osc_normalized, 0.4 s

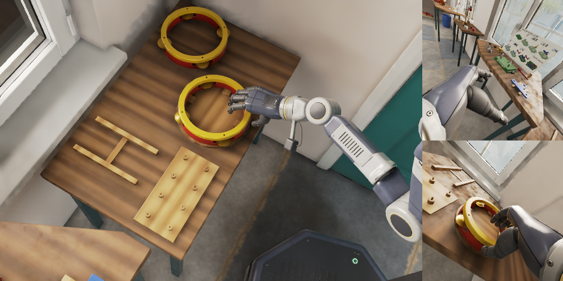R 413 -376 70, 33 -9 -94, 93 -12 34, 60, tips 15 9 125, 21 85 126, 4 84 126, -13 84 122, -28 87 109. L 384 234 314, 78 -38 -50, -46 -89 -5, 96, tips 15 12 123, 21 -106 124, 4 -106 125, -13 -107 122, -28 -104 102. Base. Camera 425 204 1122, 5 -42 -91, -96 -26 7

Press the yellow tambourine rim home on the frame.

[0.387, -0.279, -0.009, 0.141, 0.378, -0.122, -1.00, 0.000, -0.079, -0.010, 0.001, 0.078, -0.012, 0.000, 0.096, -0.005, 0.000, 0.097, -0.003, -0.001, 0.063, -0.033, 0.000, 0.000, 0.000, 0.000, 0.000, 0.000, -1.00, 0.000, 0.000, 0.000, 0.000, 0.000, 0.000, 0.000, 0.000, 0.000, 0.000, 0.000, 0.000, 0.000, 0.000, 0.000, 0.000, 0.000, 0.000]
